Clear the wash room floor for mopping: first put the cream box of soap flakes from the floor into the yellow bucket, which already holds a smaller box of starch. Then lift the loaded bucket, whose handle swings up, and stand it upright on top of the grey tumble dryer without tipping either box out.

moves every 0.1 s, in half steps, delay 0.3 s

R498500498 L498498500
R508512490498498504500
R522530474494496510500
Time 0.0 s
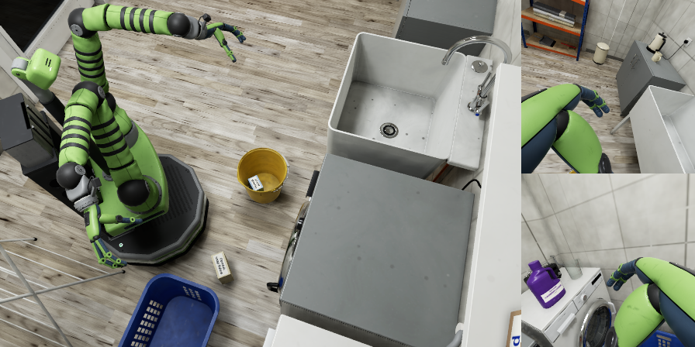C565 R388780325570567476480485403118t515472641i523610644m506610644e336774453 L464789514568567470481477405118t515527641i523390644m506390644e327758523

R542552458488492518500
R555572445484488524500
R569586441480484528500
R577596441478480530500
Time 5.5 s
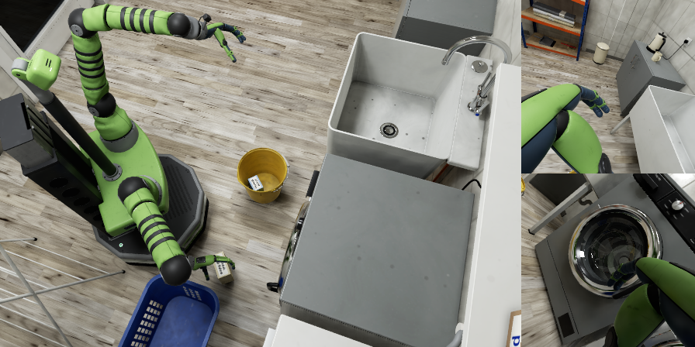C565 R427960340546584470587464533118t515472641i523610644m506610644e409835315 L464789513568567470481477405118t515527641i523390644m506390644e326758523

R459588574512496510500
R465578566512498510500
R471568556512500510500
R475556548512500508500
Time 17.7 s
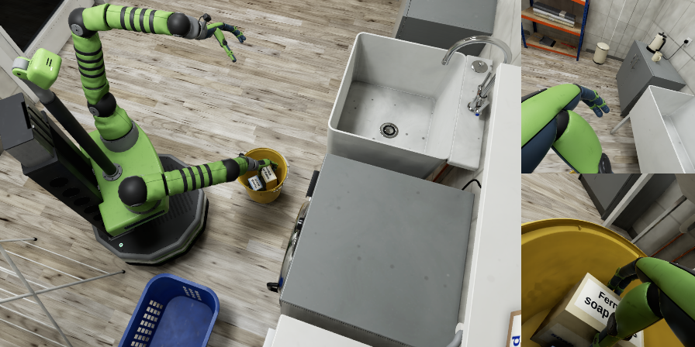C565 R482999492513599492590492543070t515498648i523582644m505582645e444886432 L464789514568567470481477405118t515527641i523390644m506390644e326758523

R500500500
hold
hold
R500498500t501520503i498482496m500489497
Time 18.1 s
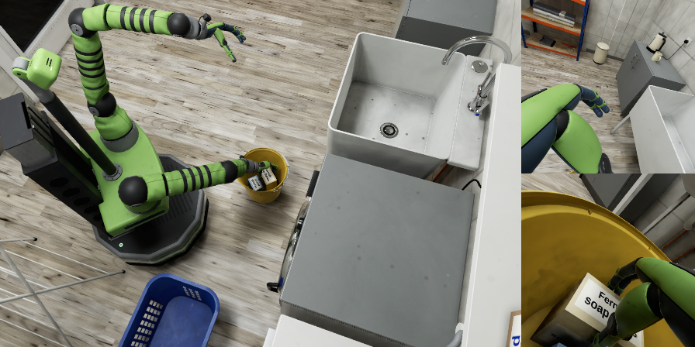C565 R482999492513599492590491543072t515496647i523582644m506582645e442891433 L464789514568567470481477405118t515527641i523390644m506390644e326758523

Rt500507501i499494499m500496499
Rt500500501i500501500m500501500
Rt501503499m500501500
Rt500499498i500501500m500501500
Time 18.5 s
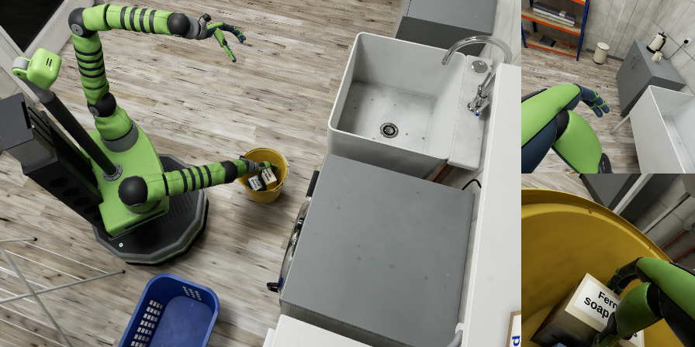C565 R482999492513599492590491543073t514494647i523582644m506583645e442891433 L464789514568567470481477405118t515527641i523390644m506390644e326758523

Rt500498498i500502500m500502500
Rt500496499i500505499m500506499
Rt501491499i500515499m500515498
Rt501488498i500513499m500512499
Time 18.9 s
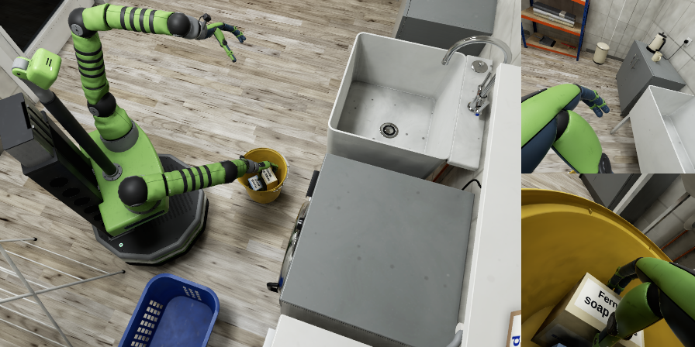C565 R482999492513599492590491543082t514490644i524586645m506586645e442891433 L464789514568567470481477405118t515527641i523390644m506390644e326758523

Rt500488497i500506500m500505500
Rt500496499
Rt500501500m500499500
R498494500t500504501
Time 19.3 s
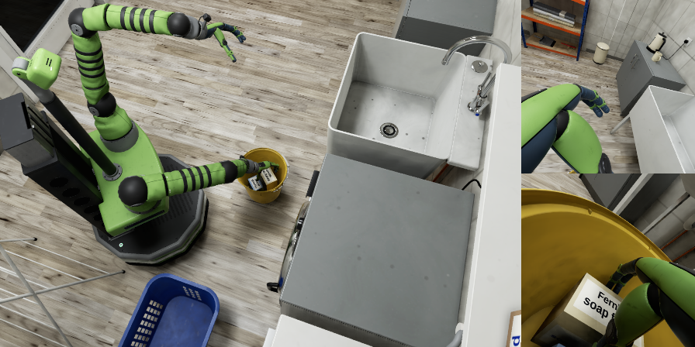C565 R482999492513599492590491543105t515479643i524600644m506600644e442891433 L464789514568567470481477405118t515527641i523390644m506390644e326758523

R498474500t500505500i500499500
R498448500t500504500e522458488
R500416500e532426486
R500394500e538410478
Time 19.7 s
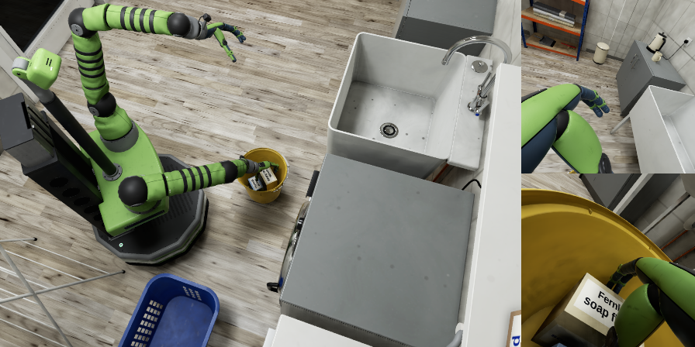C565 R482999492513599492590491543104t515480643i524599644m506599644e442891433 L464789514568567470481477405118t515527641i523390644m506390644e326758523

R500376500
R500366500500500500500
R502368500504500498500
R508374500510500494500
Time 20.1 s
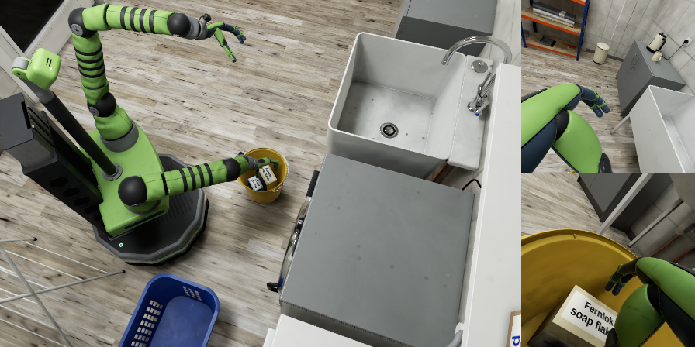C565 R482999492514599493590491543100t515483643i523598644m506599644e448877430 L464789514568567470481477405118t515527641i523390644m506390644e326758523

R514390500516498492500e519422456
R518406498520498488500e517444446
R522422500524498488500e515468442 Le502502500
R520438500524498488500
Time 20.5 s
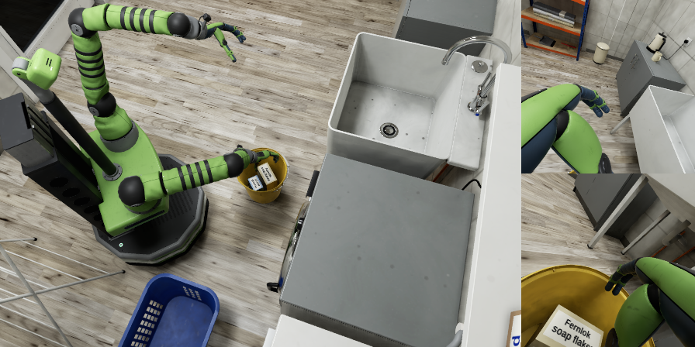C565 R483991492516599496590488543100t515483643i523598644m506599644e451863427 L464789514568567470481477405118t515527641i523390644m506390644e326758523

R516460500518498490500
hold
hold
hold
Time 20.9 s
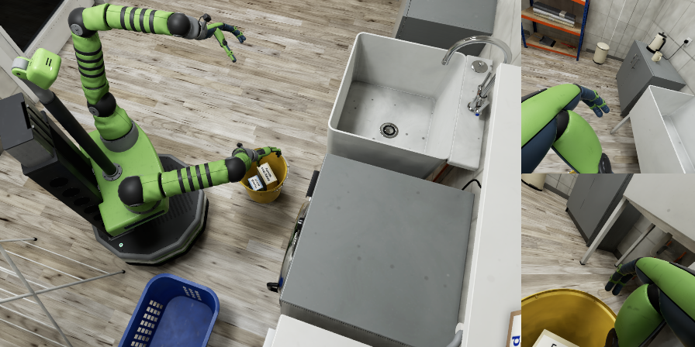C565 R487978493523597509588475541100t515483643i523598644m506599644e454855417 L464789514568567470481477405118t515527641i523390644m506390644e326758523

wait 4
R500500498
hold
hold
Rt506504501i500504500m500501500
Rt537526502i501518496m500513502
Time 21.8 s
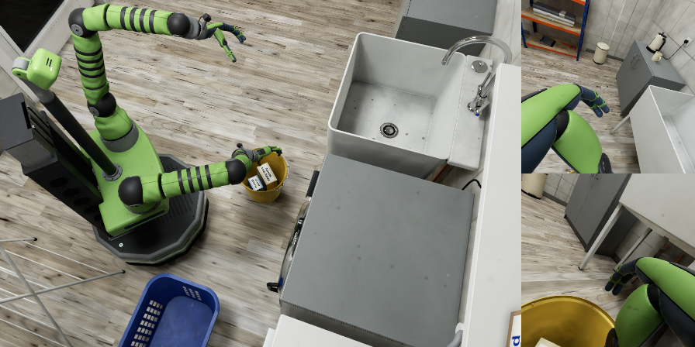C565 R487977493524596511587474541100t515483643i523598644m506599644e454855416 L464789514568567470481477405118t515527641i523390644m506390644e326758523

Rt565562488i502539488m500539498
Rt560593464i502546480m499559485
Rt517602446i502536479m498552478
Rt480576456i501522482m498525484
Rm499512489
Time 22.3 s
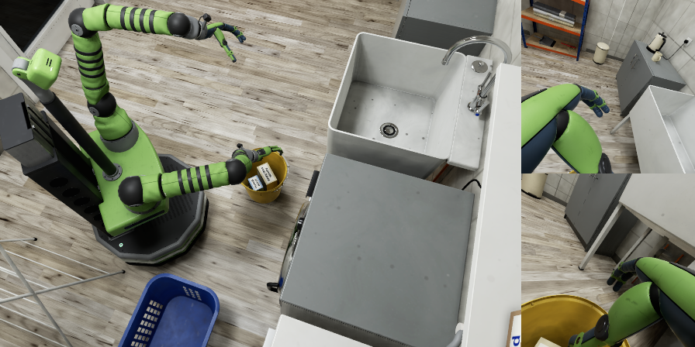C565 R487978493524596511587474541093t558511644i525621640m506618646e454856416 L464789514568567470481477405118t515527641i523390644m506390644e326758523

Rt487511495i500501499m500505494
Ri498478514m500491507
Rt503496502i497446518m500457520
Rt501496504i497435505m501431513
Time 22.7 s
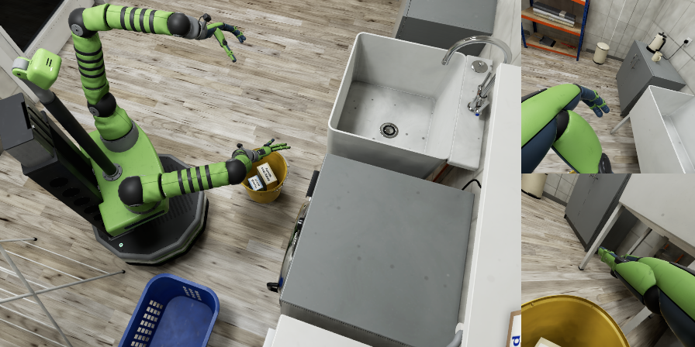C565 R487978493524596511587474541032t570618587i527660615m504669624e454856416 L464789514568567470481477405118t515527641i523390644m506390644e326758523

Rt504494504i498450491m501437498
Rt505495503i499478492m500464492
Ri500492495m500486496
Rm500493496
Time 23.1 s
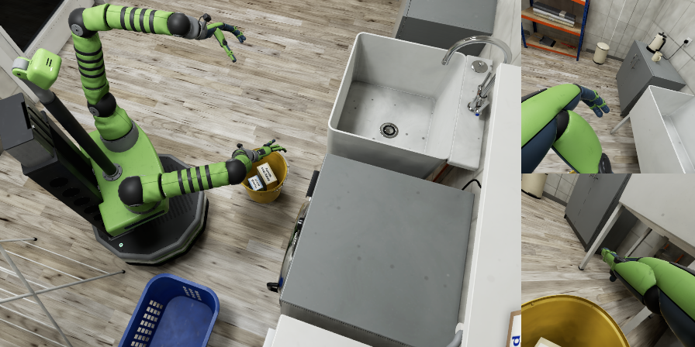C565 R487978493524596511587474541000t568617588i523604632m504623641e454856416 L464789514568567470481477405118t515527641i523390644m506390644e326758523

hold
R510506504
R532522512500502500500
R556540519
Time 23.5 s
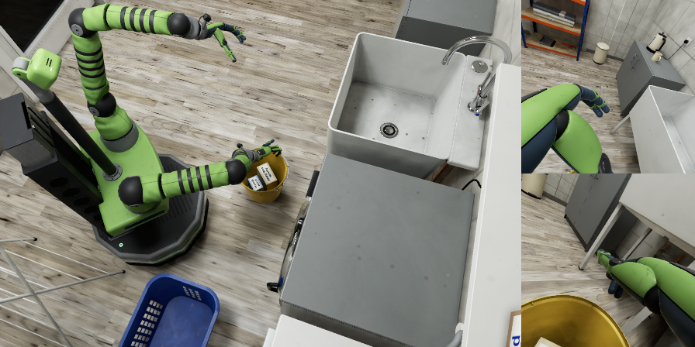C565 R487978493524596511587474541000t573612591i523580622m505586632e454856416 L464789514568567470481477405118t515527641i523390644m506390644e326758523

R580558527
R592570533
R598578535500502500500e475598544
R588586531
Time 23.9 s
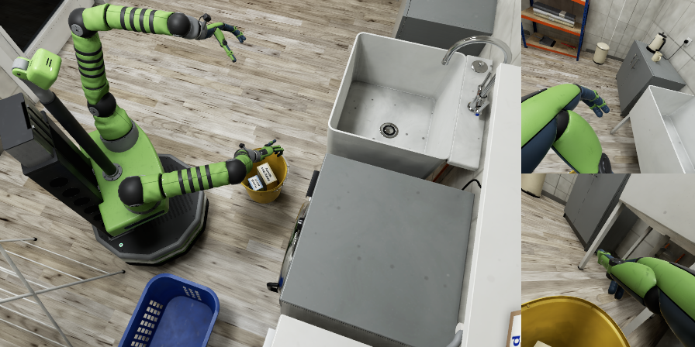C565 R491981494524597511587474541000t573612591i523580622m505584630e454858417 L464789514568567470481477405118t515527641i523390644m506390644e326758523

R566596521
R540600514
R518598506
R502588500
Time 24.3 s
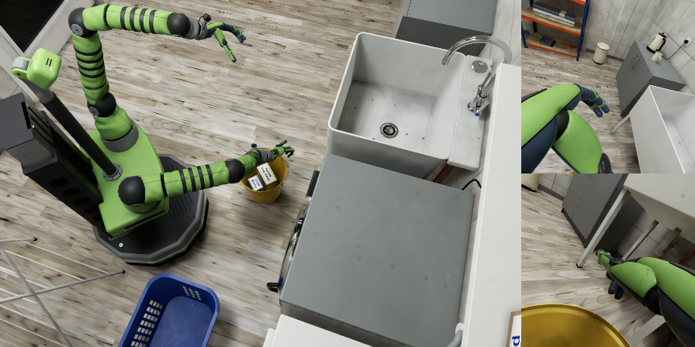C565 R506993500523597510588475540000t573612591i523580622m505584630e450872425 L464789514568567470481477405118t515527641i523390644m506390644e326758523

R492574496
R484554492
R474532488
R468514486
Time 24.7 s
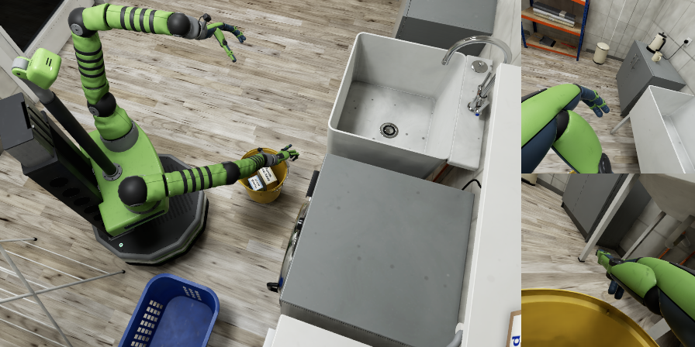C565 R511999501523597510588475540000t573612591i523580622m505584630e443890431 L464789514568567470481477405118t515527641i523390644m506390644e326758523

R466500484
R470490486
R480478490t501500500e520476476
R488468494e522470480
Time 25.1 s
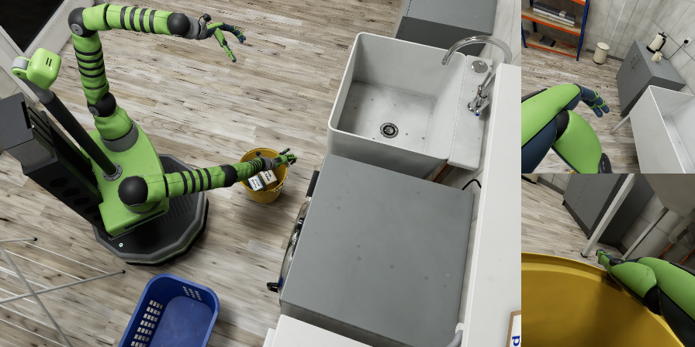C565 R508999500524597510588474540000t573612591i523580622m505584630e440896431 L464789514568567470481477405118t515527641i523390644m506390644e326758523

R496460498
R498454500
R498452500i499499499
R496450500
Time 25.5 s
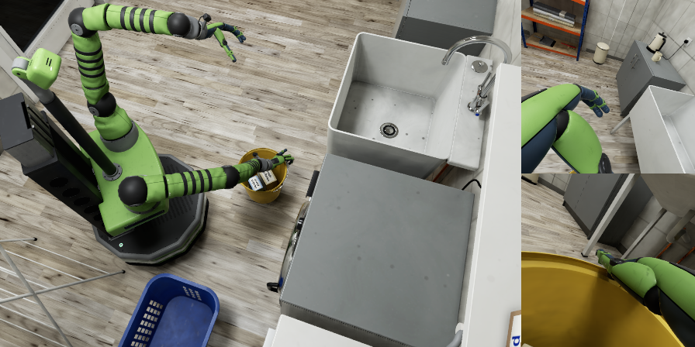C565 R505999498524597510588474540000t574612591i523581622m505584630e445890427 L464789514568567470481477405118t515527641i523390644m506390644e326758523

R494450498502498498500
R486448496502496496500i500499500
R472446492504494492500
R458440490506492488500
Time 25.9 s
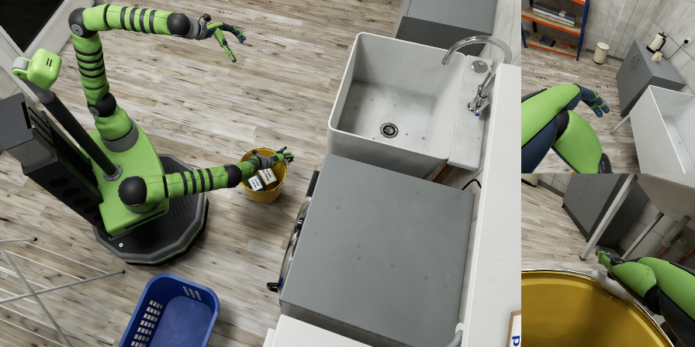C565 R504999498524597510588474540000t574612591i522580622m505584630e447885425 L464789514568567470481477405118t515527641i523390644m506390644e326758523

R448434485508490484500i500499500
R440432481510488484500e519458448
R436432477510488484500e517462448
R434438475510488484500e513470450
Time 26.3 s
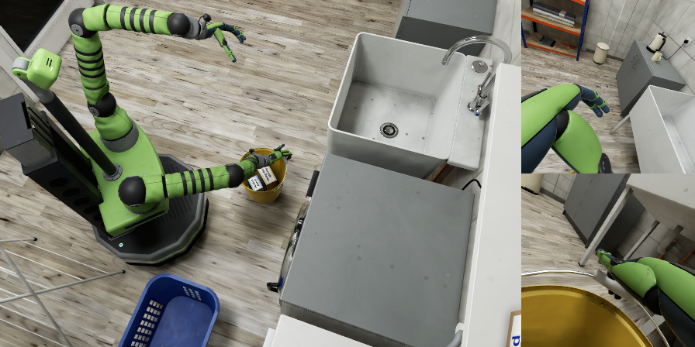C565 R501998497527595513586470542000t574612591i522580622m505584630e450877422 L464789514568567470481477405118t515527641i523390644m506390644e326758523

R436446475510490486500e511474456
R440458477508490488500e508484466
R446468479506492490500i501500500
R460478484
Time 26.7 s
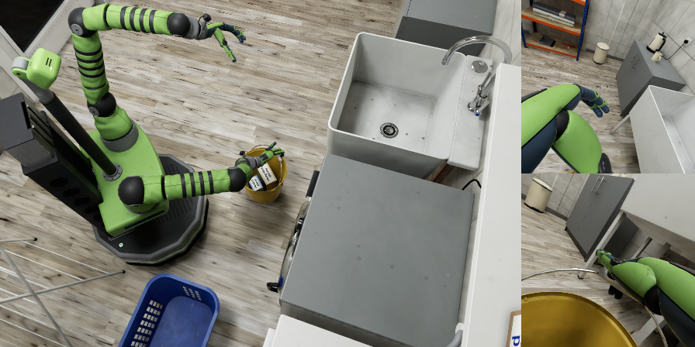C565 R491986494535591520579459546000t574612591i522579622m505584630e454869412 L464789514568567470481477405118t515527641i523390644m506390644e326758523

hold
hold
R496498498i499501500
hold
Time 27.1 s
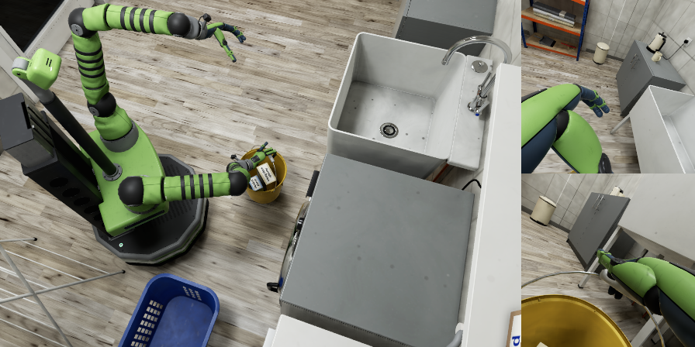C565 R483981491539589525575454547000t574612591i523579622m505584630e454867408 L464789514568567470481477405118t515527641i523390644m506390644e326758523

hold
Ri500490495m500489495
Ri500483490m500482489
Ri500484490m500483489
Ri499486488m500485487
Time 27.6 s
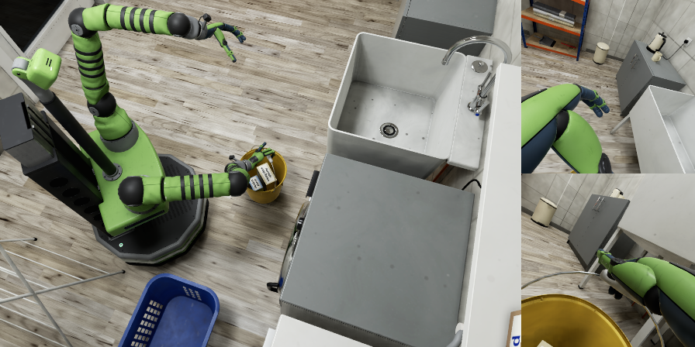C565 R482981491539588525575453547000t574612591i522580621m505583629e455867408 L464789514568567470481477405118t515527641i523390644m506390644e326758523

Ri499489487m500487486
Ri500490487m500489486
Ri500496495m500491485
Ri500502504m500492485
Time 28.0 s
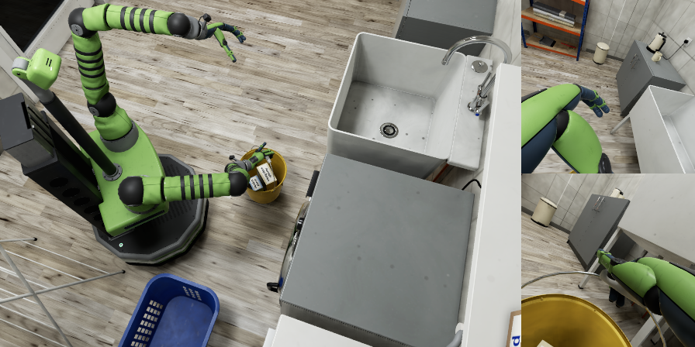C565 R482981490539589525575453547000t574612591i521558606m505560613e455867408 L464789514568567470481477405118t515527641i523390644m506390644e326758523

Ri500504506m500492485
Rm500492484
Ri500499499m500496493
Rt499500500i500498498m500500499
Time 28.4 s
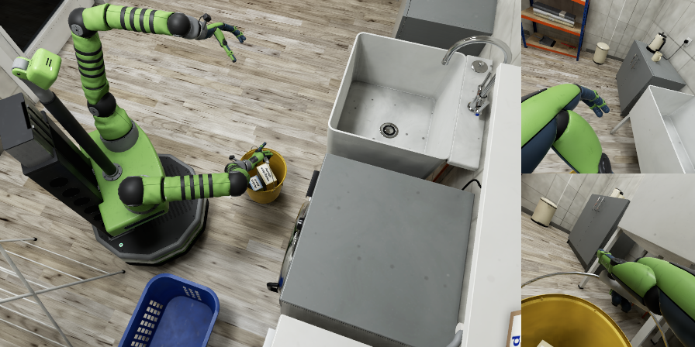C565 R482981491539588525575453547000t574612591i521553601m505547592e454867408 L464789514568567470481477405118t515527641i523390644m506390644e326758523

Rt497501500i500497497m500500499
Rt495502499i500497496m500500498
Rt494503499i500496495m500500497
Rt494503499i500496494m500500496
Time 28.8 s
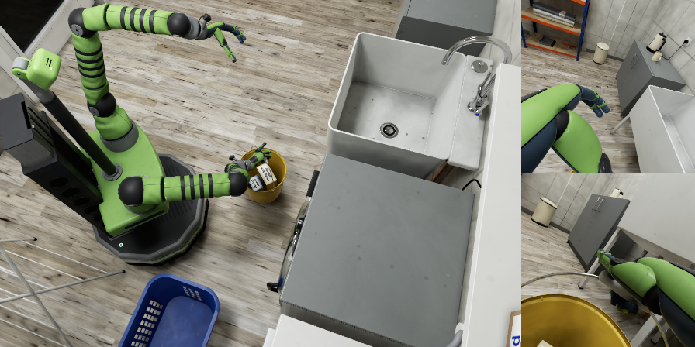C565 R482981491539588525575453547000t573612591i521554602m505542582e455867408 L464789514568567470481477405118t515527641i523390644m506390644e326758523

R500496500t494502499i500497494
R502486500502500498500t496502499i500497495m500500495
R504472500t497501499i500498495m500500495
R510452498502500496500t498501499i500498495
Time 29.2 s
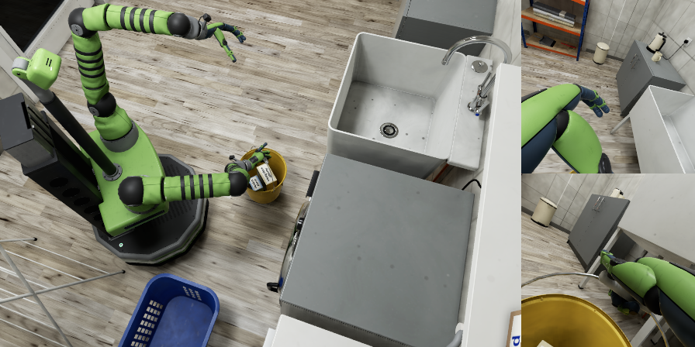C565 R482981491539588525575453547000t567615590i521549596m505542579e455867408 L464789514568567470481477405118t515527641i523390644m506390644e326758523

R514430498502500496500i500498495m500500495
R516410496502500494500t499500500i500498495
R516390494502502496500i500498495m500501496e506426474
R518376490504504496500i500498495m500501496e504412470 Le502498500
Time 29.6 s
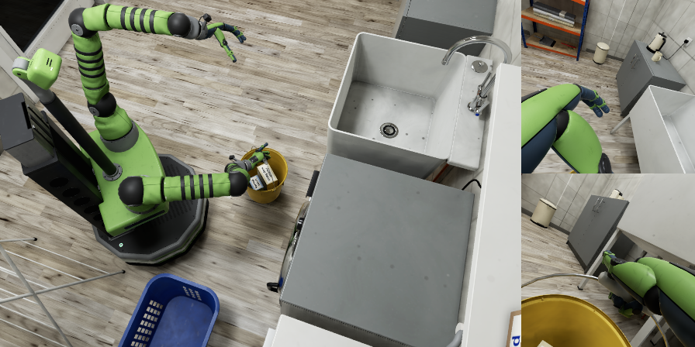C565 R483979490540588526574453547000t562617589i521545591m505541574e455866407 L464789514568567470481477405118t515527641i523390644m506390644e326758523

R522364486504506496500i500498495m500501496
R522356484504506496500i500499495m500501496
R522352482502508494500i500499495m500501496
R522348480502510494500i500499495m500501496
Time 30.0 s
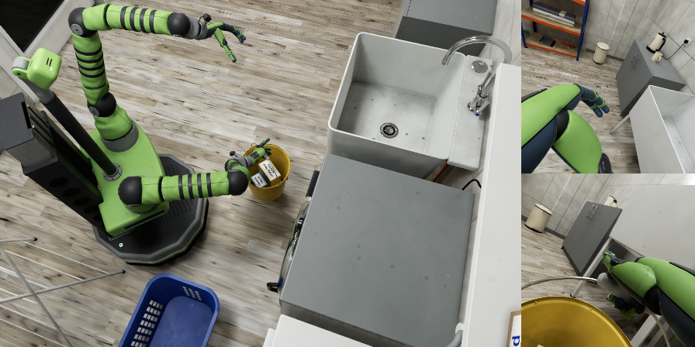C565 R486964490543586527573449545000t561617589i521542587m505541569e456855404 L464789514568567470481477405118t515527641i523390644m506390644e326758523

R520348478502510494500i500499495m500501496e476388466
R520348476502510496500i500499495m500501496e468384464
R520348476502510496500i501499495m500501496e462386464
R518348476500510496500i501499495m500501496
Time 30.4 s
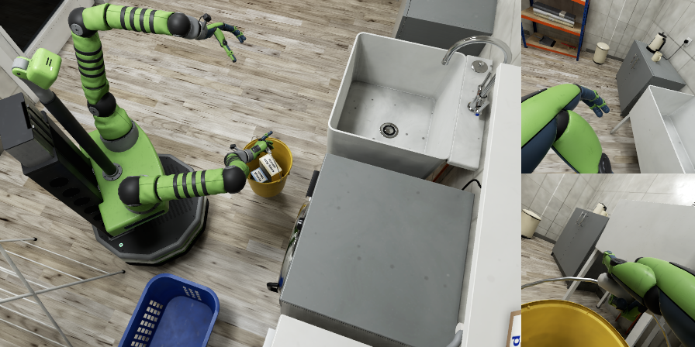C565 R491939487548584527573445540000t561617589i521539582m505540565e453832398 L464789514568567470481477405118t515527641i523390644m506390644e326758523

R518348474500512496500i500500495m500501496
R516348472500512496500i500500495m500502496
R514350470502512498500i500500495m500502496e436392469
R514348470502512496500i500500495m500502496
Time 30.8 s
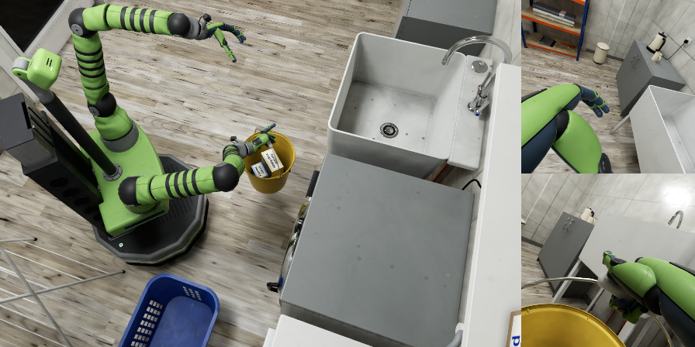C565 R494919483552582525574442536000t561617589i522536578m505539562e449818393 L464789514568567470481477405118t515527641i523390644m506390644e326758523

R512350468502512496500i500500495m500502496
R512348468500510496500i500500495m500502496
R510350466500510498500i500500495m500502496
R510350464500512498500i500500495m500502496e412412469
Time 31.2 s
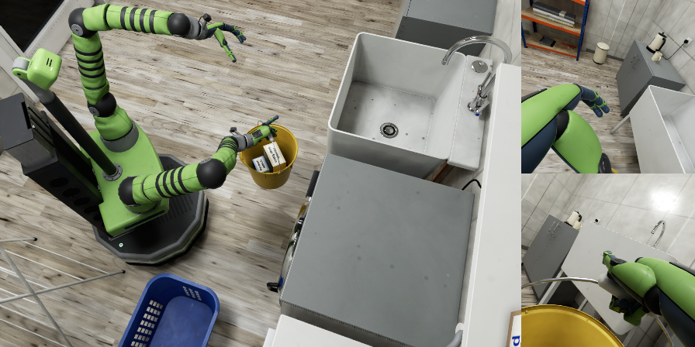C565 R497896478556580523574440530000t561617589i521534574m505538559e440801388 L464789514568567470481477405118t515527641i523390644m506390644e326758523

R508350464500512498500i500501495m500502496e410420471
R508350462500512496500i501501495e408426473
R506350460500512496500i501501496e402428477
R506350460500512496500i500501496e400434479
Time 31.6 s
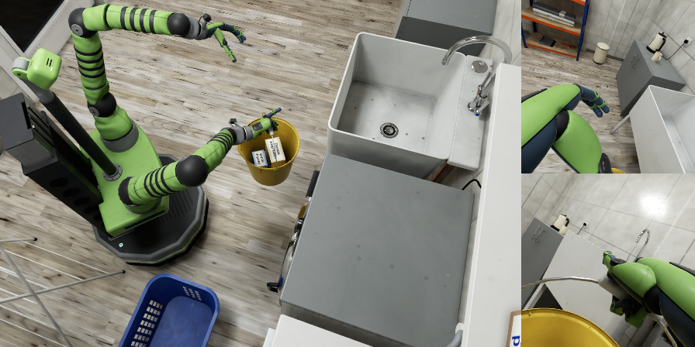C565 R500873473559578521574437525000t561617589i521533569m505537556e426785383 L464789514568567470481477405118t515527641i523390644m506390644e326758523

R506350458500512496500i500501496e402442481
R505352456500510496500i500501496e402448483
R503352454502510496500i500501496e406456485
R503352452502512496500i500502497e410460487
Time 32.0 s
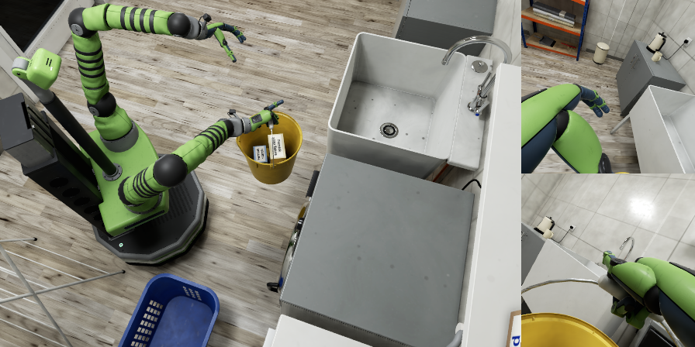C565 R502847466564575516573434519000t561617589i522533564m505537555e408771377 L464789514568567470481477405118t515527641i523390644m506390644e326758523

R503354450500512496500e416466489
R503354448500512494500i500502498e422472491
R503356446500512494500i500502498e428478491
R505358442500514494500
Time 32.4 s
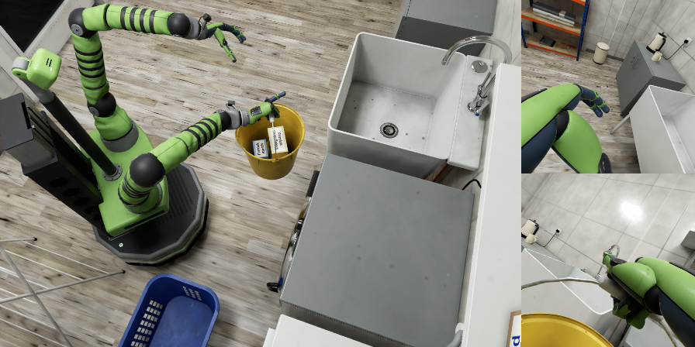C565 R504827459567573514571432515000t561617589i522533560m505536555e397766375 L464789514568567470481477405118t515527641i523390644m506390644e326758523

R505360440500514496500i500502498
R509362436500514496500
R511364432502514494500i501503499
R515368428500514494500
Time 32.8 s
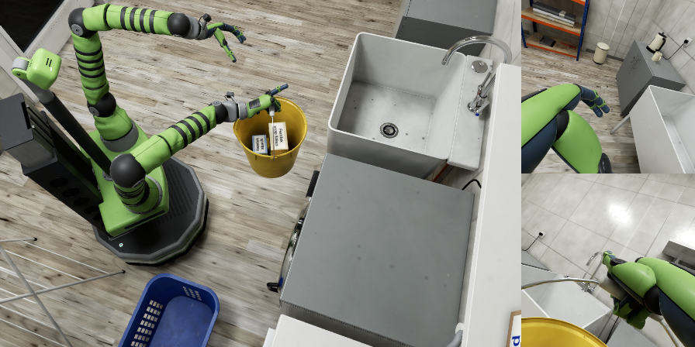C565 R506802449572569509569428509000t561617589i522534559m505536554e382761373 L464789514568567470481477405118t515527641i523390644m506390644e326758523

R519372422500514494500
R525378416500514494500
R533386410500516494500
R541396404500516494500i500502499
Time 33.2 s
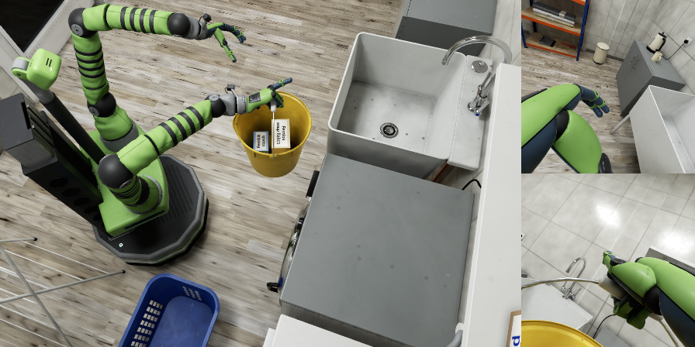C565 R509781438575566503566425503000t561617589i522535559m505536554e376760372 L464789514568567470481477405118t515527641i523390644m506390644e326758523

R549406397500516494500
R557420393500514496500
R563430391500514496500i500503499
R571444389500514496500
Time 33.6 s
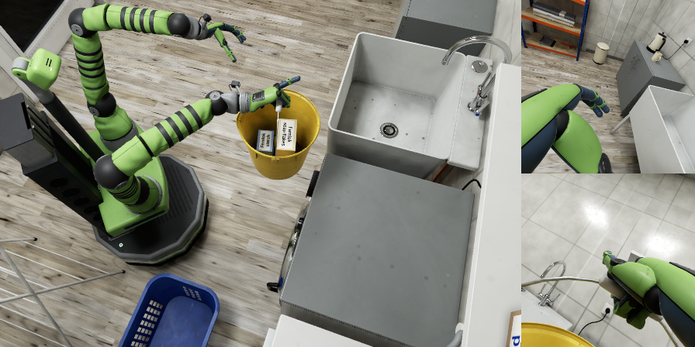C565 R514766426578563498563422499000t561617589i523535559m505536554e375760372 L464789514568567470481477405118t515527641i523390644m506390644e326758523

R577456387500512496500
R581466387498512496500
R583474387498512496500
R585482387500512496500
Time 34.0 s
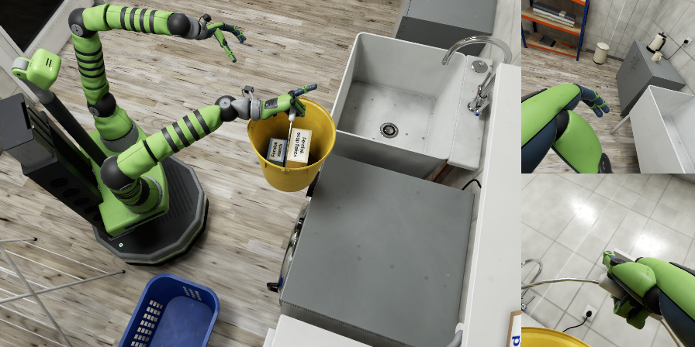C565 R525755408579560491560420494000t561617589i522536558m505536554e380761371 L464789513568567470481477405118t515527641i523390644m506390644e326758523

R587490391500510496500
R585496393500510498500
R583502399500508498500
R577506407500508498500
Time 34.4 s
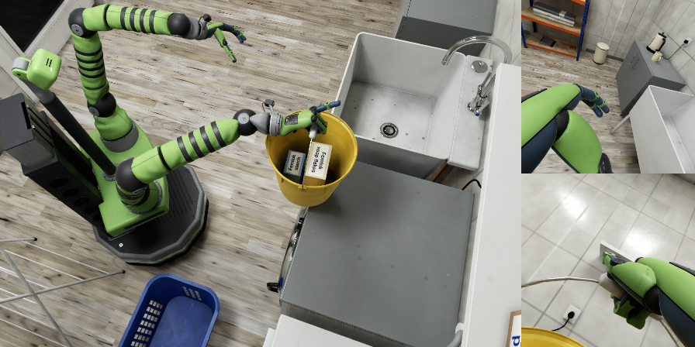C565 R539751389580558486557418491000t561617589i522536558m505536554e391764370 L464789513568567470481477405118t515527641i523390644m506390644e326758523

R571512415500508498500
R565516423
R559520431500506500500
R551522439500506500500
